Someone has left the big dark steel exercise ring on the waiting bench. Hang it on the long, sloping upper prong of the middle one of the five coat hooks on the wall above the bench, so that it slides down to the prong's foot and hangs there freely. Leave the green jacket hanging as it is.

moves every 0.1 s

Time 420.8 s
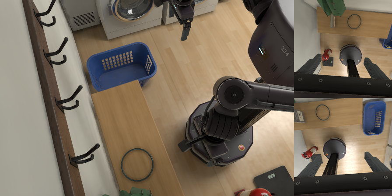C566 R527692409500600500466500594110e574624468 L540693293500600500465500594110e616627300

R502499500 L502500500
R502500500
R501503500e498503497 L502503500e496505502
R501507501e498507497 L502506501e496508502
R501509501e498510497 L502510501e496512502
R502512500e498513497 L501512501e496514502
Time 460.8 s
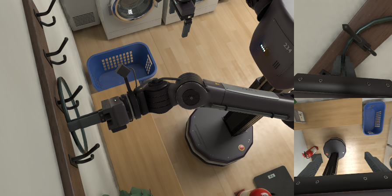C566 R527687409500600500466500594110e574619468 L452636291406500465480581554009e594639304

L502500500
L502500500
hold
hold
L503499500
hold
L503500500
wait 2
L502501500
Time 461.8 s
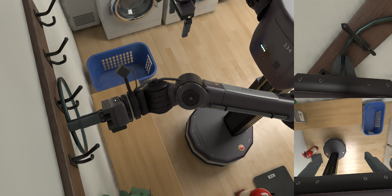C566 R527687409500600500466500594110e574619468 L452637291406500465479581555009e594640303

hold
L503499500
hold
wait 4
L502499500500500500515
L502499500500500500508
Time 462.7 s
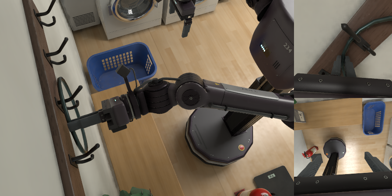C566 R527687409500600500466500594110e574619468 L452637291406500465480581554009e594640303

hold
hold
hold
hold
L503500499500500500511
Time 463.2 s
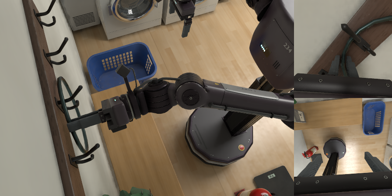C566 R527687409500600500466501594110e574619468 L452637291406500465480581554017e594640304

hold
hold
hold
L502499500500500500511
hold
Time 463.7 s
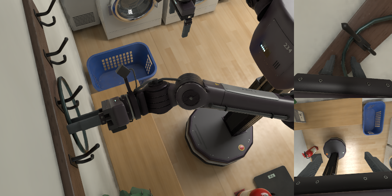C566 R527687409500600500466500594110e574619468 L452637291406500465480581554039e594640303

hold
L503499500
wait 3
L505499501
L509499502
L512499502
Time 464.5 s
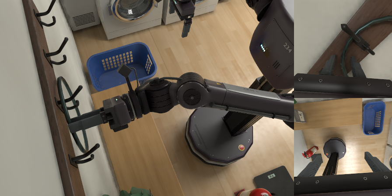C566 R527687409500600500466501594110e574619468 L453637292406500465480581554039e595639302

L514499503
L517499505
L520500506
L523500507
L525499508e514492492
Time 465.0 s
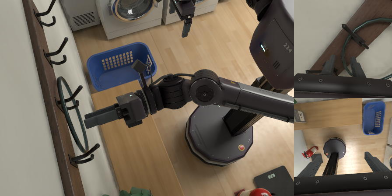C566 R527687409500600499466501594110e574619468 L462637295406500465480581554039e602635297

L526498509e515491493
L526499508500500500540e514493492
L525500508500500500540e513496492
L525500509500500500540e512497493
L525500509500500500540e512497493
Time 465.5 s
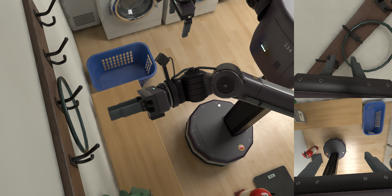C566 R527687409500600499466501594110e574619468 L476637300406500465480581554042e612631292

L525500508500500500540e512496494
L523500507500500500540
L521499506500500500540
L517499505
L514499504
